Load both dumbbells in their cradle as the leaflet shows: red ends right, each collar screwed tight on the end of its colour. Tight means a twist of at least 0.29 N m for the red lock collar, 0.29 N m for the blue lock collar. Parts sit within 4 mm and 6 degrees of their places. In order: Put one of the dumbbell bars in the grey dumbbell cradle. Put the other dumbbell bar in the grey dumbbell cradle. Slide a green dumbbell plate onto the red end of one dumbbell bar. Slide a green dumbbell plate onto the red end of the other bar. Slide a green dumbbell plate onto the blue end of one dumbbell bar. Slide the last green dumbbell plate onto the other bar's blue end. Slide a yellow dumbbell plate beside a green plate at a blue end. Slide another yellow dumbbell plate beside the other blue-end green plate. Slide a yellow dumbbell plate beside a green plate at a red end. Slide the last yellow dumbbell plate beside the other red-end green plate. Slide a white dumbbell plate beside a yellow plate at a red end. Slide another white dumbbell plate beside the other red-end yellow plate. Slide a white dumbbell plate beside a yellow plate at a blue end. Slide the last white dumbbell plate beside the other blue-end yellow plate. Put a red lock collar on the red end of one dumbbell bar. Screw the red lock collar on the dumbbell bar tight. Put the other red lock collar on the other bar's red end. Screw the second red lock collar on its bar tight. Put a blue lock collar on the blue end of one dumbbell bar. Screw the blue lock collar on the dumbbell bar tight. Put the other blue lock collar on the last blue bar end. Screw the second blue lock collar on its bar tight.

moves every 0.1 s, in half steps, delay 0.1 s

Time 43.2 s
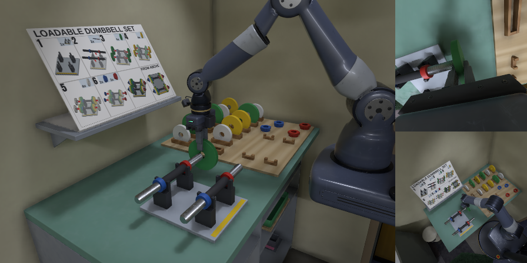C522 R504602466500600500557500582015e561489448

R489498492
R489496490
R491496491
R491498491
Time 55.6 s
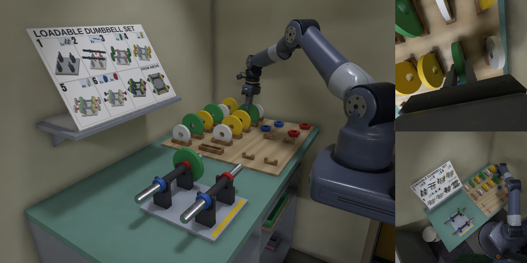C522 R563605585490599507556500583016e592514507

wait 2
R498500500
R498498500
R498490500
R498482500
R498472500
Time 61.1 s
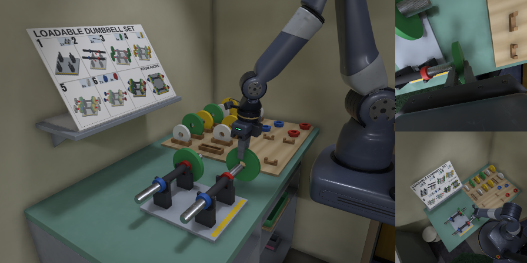C522 R535601446490599507557500582015e583474436

hold
hold
hold
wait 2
R494498497
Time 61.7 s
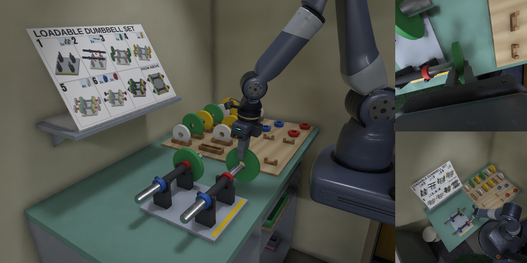C522 R535601446489599507557500582015e583473436

R493498493
R491498491
R491496493
R491496493
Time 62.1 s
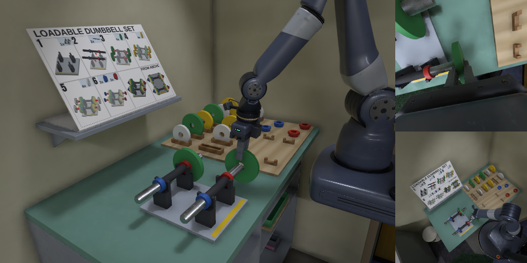C522 R534601445489599507557500582015e583474435

R491496491
R492498489
R492496489
R491496491
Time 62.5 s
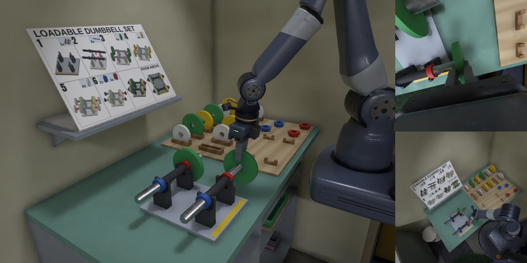C522 R533601443490599507557500582015e582474435

R491496491
R491498491500498500500
R491496491
R489496490
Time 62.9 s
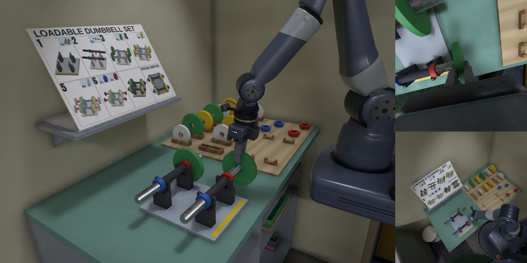C522 R531601441489599507556500583015e581474434

R489496490
R491498491
R491498491
R491496491
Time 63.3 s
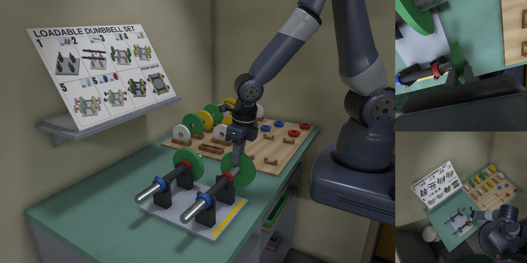C522 R530601439489599507556500583015e580475433

R491496491
R491496491
R491496491
R491496491
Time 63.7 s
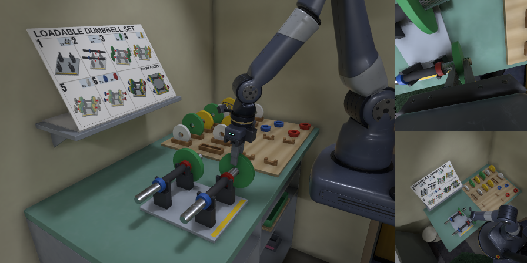C522 R529601437489599507556500583015e580475432

R492496489
R492496489
R491498491
R491498491
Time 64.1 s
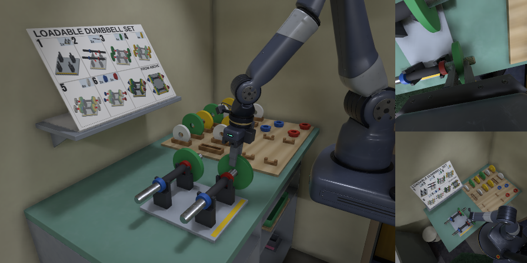C522 R527601435489599507556500583015e579475431

R489496490
R489496490
R489496490
R491496491
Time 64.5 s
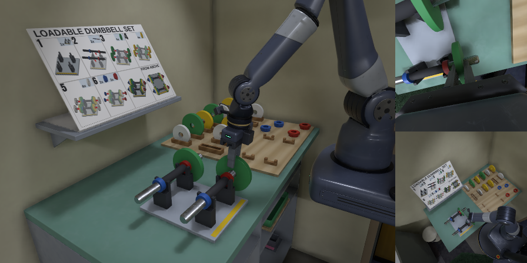C522 R526601433489599507556500583015e578476430

R491496491
R491498491
R491498491
R491496491
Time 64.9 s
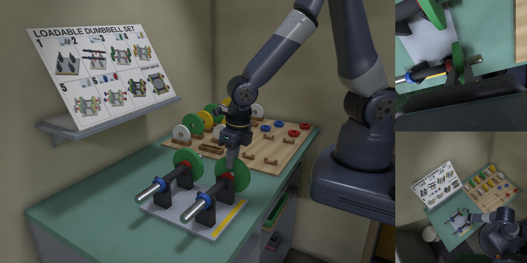C522 R525601431489599507556500583015e577476429

R491496491
R491496491
R491496491
R491496491
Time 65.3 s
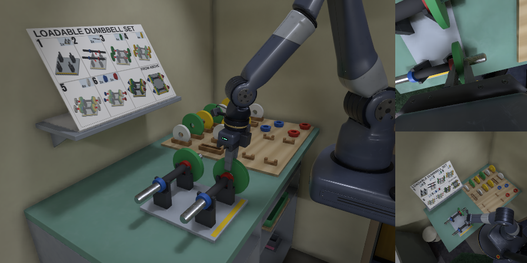C522 R523601429489599507556500583015e576477428

R491496491
R491496491
R491498493
R493498493498500500500
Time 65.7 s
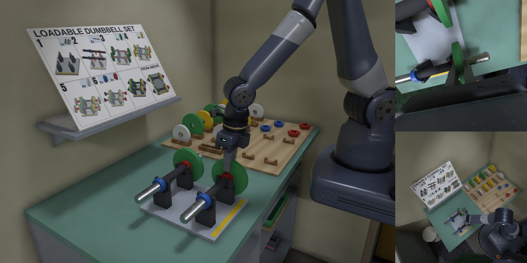C522 R522601428490599507556500583015e576477428

hold
hold
R496502499500500500514
R498502502500500500512
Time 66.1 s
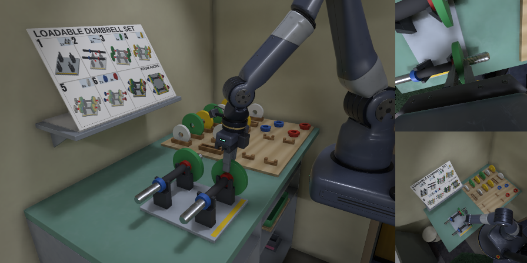C522 R522601427490599507556500583015e575477427

hold
hold
hold
R498500500
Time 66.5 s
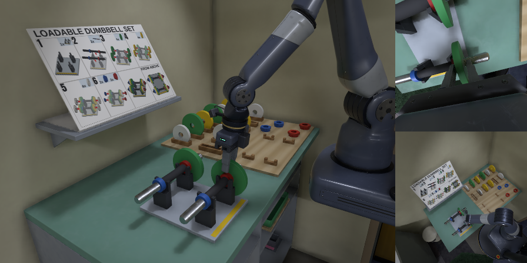C522 R522601428490599507556500583027e576477428

R496494499
R496484499500500500504
R496474499
R498466500
